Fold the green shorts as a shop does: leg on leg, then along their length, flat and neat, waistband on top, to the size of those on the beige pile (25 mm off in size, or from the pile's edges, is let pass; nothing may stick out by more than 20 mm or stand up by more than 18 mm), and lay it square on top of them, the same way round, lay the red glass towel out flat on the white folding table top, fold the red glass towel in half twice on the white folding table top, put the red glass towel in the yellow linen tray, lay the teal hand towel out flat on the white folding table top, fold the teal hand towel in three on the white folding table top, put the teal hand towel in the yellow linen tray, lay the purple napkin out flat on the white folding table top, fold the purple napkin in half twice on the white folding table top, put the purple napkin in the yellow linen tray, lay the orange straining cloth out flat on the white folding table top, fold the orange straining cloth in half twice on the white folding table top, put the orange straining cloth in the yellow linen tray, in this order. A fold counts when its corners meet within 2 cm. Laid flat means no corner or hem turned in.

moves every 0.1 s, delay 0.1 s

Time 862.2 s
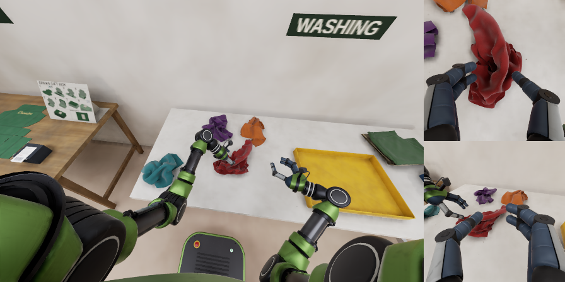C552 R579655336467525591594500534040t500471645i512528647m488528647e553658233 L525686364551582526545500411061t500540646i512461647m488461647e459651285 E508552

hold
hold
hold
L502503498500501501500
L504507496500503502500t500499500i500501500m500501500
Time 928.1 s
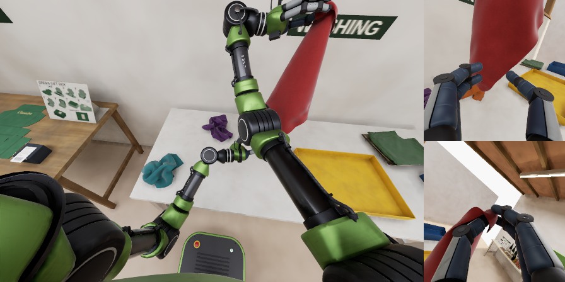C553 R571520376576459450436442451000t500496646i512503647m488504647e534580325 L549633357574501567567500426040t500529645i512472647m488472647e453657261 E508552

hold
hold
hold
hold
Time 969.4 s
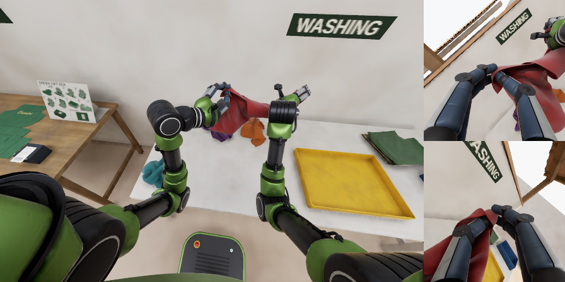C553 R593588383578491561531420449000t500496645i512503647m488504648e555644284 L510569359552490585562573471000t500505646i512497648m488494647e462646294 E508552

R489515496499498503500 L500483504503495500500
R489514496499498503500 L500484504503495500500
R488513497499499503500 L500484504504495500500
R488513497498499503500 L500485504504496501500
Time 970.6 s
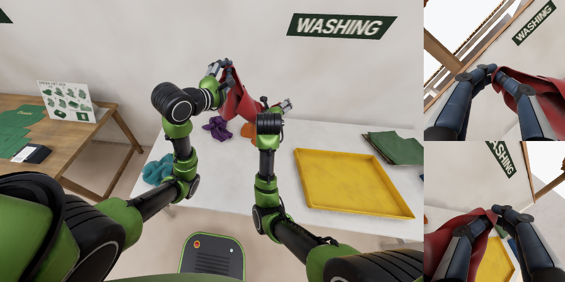C553 R579602380575502566542421455000t500496645i512504648m488504648e551649276 L510553365539480590563577489000t500505646i512497648m488494647e472636305 E508552

R483509496499498502500 L501486504503497500500
R483508496499498502500 L501486503503497501500
R483508496499498502500 L501487503503497501500
R483507496499498502500 L500487503503496500500
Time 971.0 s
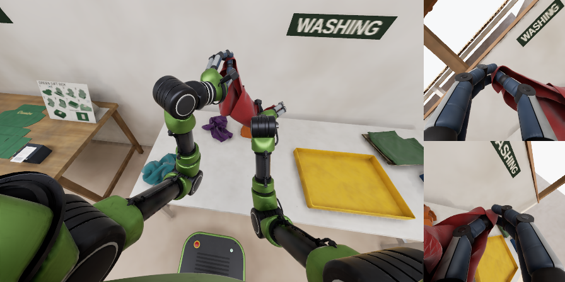C553 R574605379573505568545422457000t500496645i512504648m488504648e550650273 L511549367536478590563577494000t500505646i512497648m488494647e474633307 E508552

R483507496499498502500 L500488503502496500500
R483506497499498502500 L501488503502497500500
R482506497499498502500 L501488503502497501500
R482506497499498502500 L500488503503497501500
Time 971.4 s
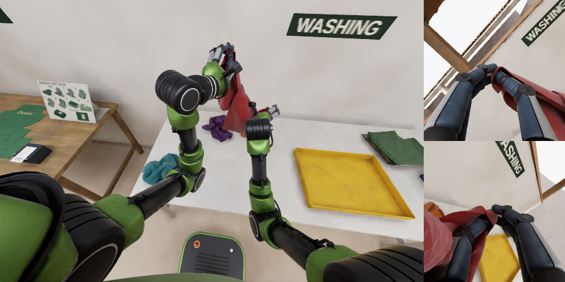C553 R568608378571508570548423459000t500496645i512504648m488504648e548650272 L511544368533475591563577498000t500505646i512497648m488494647e477630309 E508552

R482505496 L500488503503497500500
R482505496499498501500 L500488502503497500500
R482504497499498502500 L500488502503497500500
R481504497499498502500 L500489502
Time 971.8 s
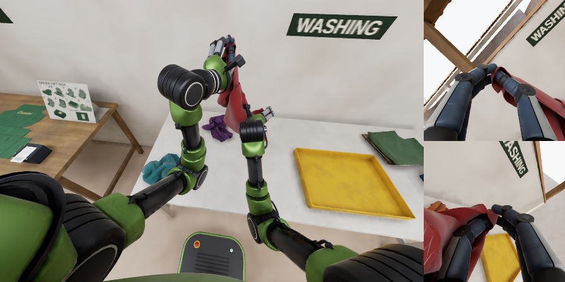C553 R561610377570510571550423461000t500496645i512504648m488504648e546651270 L511540370530473591563578503000t500505646i512497648m488494647e480628310 E508552

R481503497499498502500 L500490502502497500500
R482502497 L501490502502497500500
R485501497499499501500 L501491501
R488501497499499501500 L500493500502498501500
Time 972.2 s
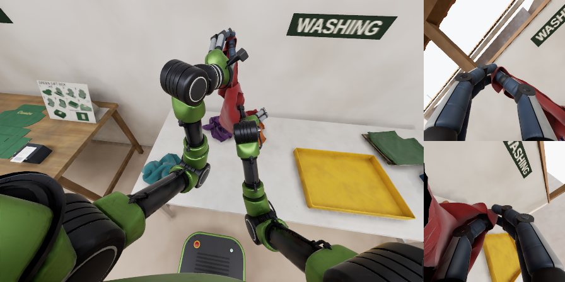C553 R555611377568512572553424463000t500496645i512504648m488504648e545651270 L511537371527470592562578507000t500505646i512497648m488494647e482626311 E508552

L500496500
hold
R499499499
hold
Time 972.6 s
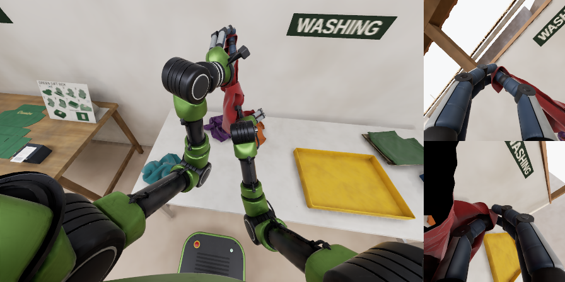C553 R553612376567513573554424464000t500496645i512504648m488504648e544651270 L511536372526469592562578509000t500505646i512497648m488494647e483625312 E508552

hold
hold
hold
hold
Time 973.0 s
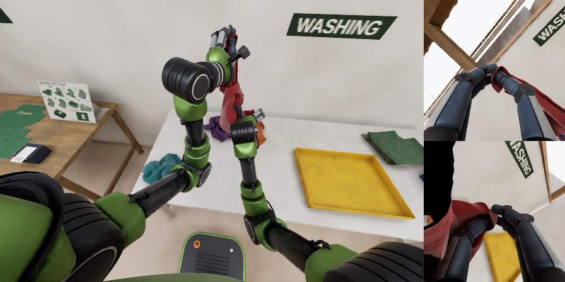C553 R552612376567513573554424464000t500496645i512504648m488504648e543650270 L511536372526469592562578509000t500505646i512497648m488494647e483625312 E508552

hold
hold
hold
hold
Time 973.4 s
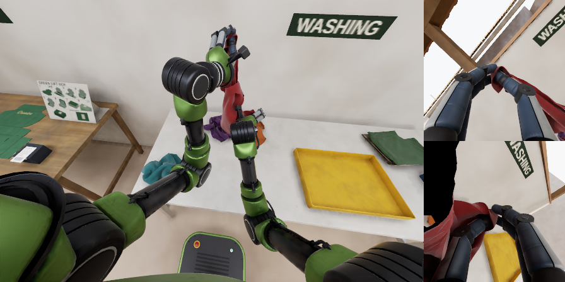C553 R553612376567513573554424464000t500496645i512504648m488504648e543650270 L511536372526469592562578509000t500505646i512497648m488494647e483625312 E508552

hold
hold
hold
hold
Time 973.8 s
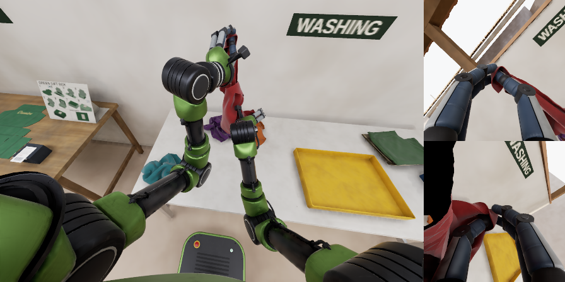C553 R553612376567513573554424464000t500496645i512504648m488504648e543650270 L511536372526469592562578509000t500505646i512497648m488494647e483625312 E508552

hold
hold
hold
hold
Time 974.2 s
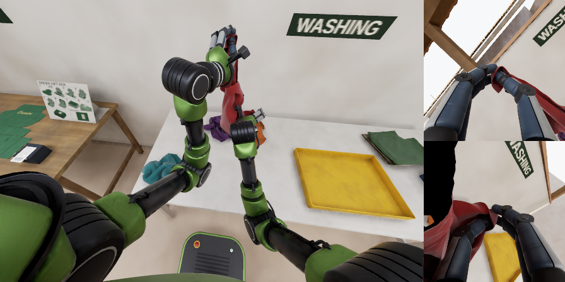C553 R553612376567513573554424464000t500496645i512504648m488504648e543650270 L511536372526469592562578509000t500505646i512497648m488494647e483625312 E508552

hold
hold
hold
hold
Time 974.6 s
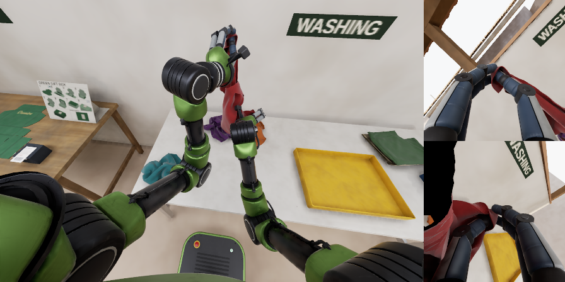C553 R553612376567513573554424464000t500496645i512504648m488504648e543650270 L511536372526469592562578509000t500505646i512497648m488494647e483625312 E508552

hold
hold
hold
hold
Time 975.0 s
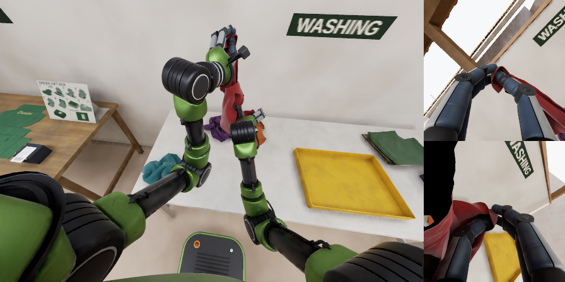C553 R553612376567513573554424464000t500496645i512504648m488504648e543650270 L511536372526469592562578509000t500505646i512497648m488494647e483625312 E508552

hold
hold
hold
Rt500506496i500495496m500494496
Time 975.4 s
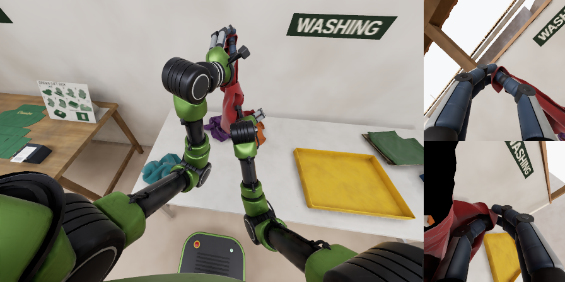C553 R553612376567513573554424464000t500496645i512504648m488504648e543650270 L511536372526469592562578509000t500505646i512497648m488494647e483625312 E508552

Rt500488500i500512499m500512499
Rt500473500i500526499m500523499
Rt500473501
Rt500476500i500522500m500522500
Rt500489500i500511500m500513500
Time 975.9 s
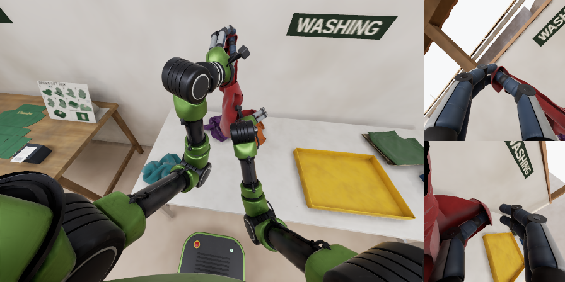C553 R553612376567513573554424464028t500476646i512522647m488521647e543650270 L511536372526469592562578509000t500505646i512497648m488494647e483625312 E508552

hold
Rm500503500
hold
Rt500501500
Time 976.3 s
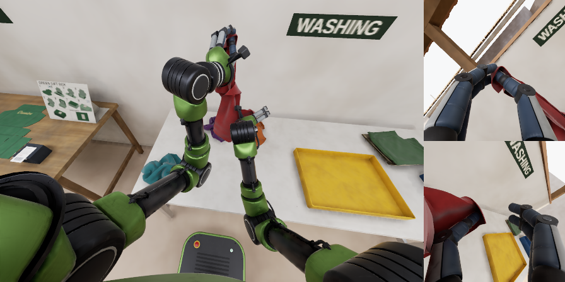C553 R553612376567513573554424464051t500465645i512533647m488533647e543651270 L511536372526469592562578509000t500505646i512497648m488494647e483625312 E508552

hold
hold
hold
hold
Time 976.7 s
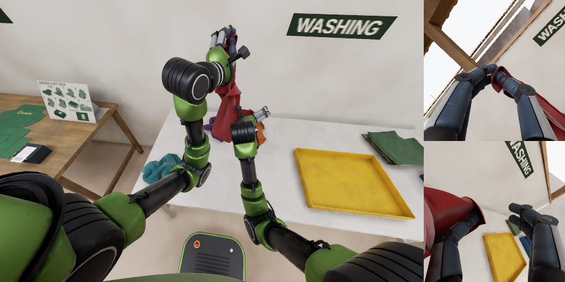C553 R553612376567513573554424464050t500466646i512533647m488533647e543651270 L511536372526469592562578509000t500505646i512497648m488494647e483625312 E508552

hold
hold
hold
hold
